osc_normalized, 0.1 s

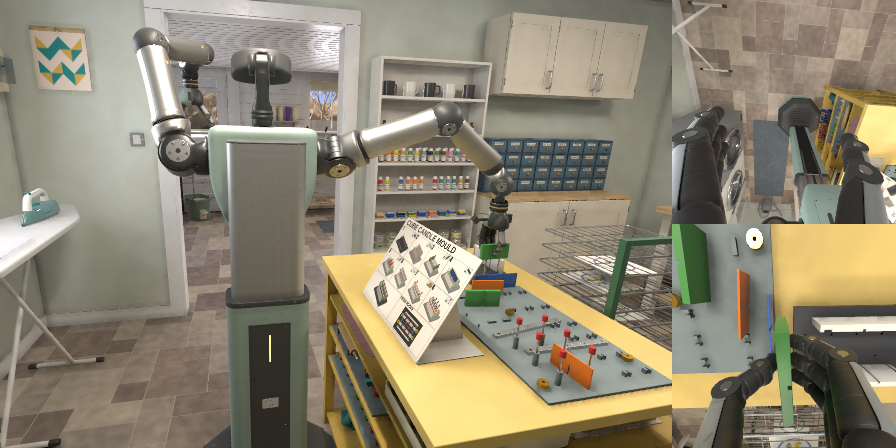R -1 -801 982, 1 0 -100, 100 5 1, 7, tips 0 -13 145, 23 12 147, 0 12 147, -23 12 147. L 509 227 1365, 0 0 -100, 0 -100 0, 126, tips 0 76 145, 23 -74 147, 0 -74 147, -23 -74 147. Base. Camera -1174 61 1432, 94 -23 -26, -23 -97 3

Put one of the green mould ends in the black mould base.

[0.003, 0.002, 0.001, 0.000, 0.000, 0.000, 1.00, 0.000, 0.000, 0.000, 0.000, 0.000, 0.000, 0.000, 0.000, 0.000, 0.000, 0.000, 0.000, 0.004, 0.001, -0.002, 0.000, 0.000, 0.000, -1.00, 0.000, 0.000, 0.000, 0.000, 0.000, 0.000, 0.000, 0.000, 0.000, 0.000, 0.000, 0.000, 0.026, 0.001, -0.001]
